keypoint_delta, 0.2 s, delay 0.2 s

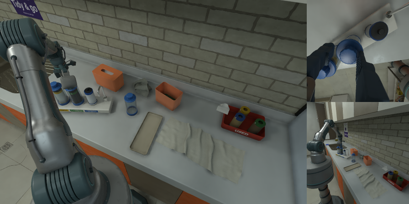R -492 694 711, 0 100 0, 62 0 -78, 59. Base. Camera 901, 1 76 65, 100 -1 0

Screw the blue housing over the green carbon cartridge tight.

R498499502514500483487500517 B500500500
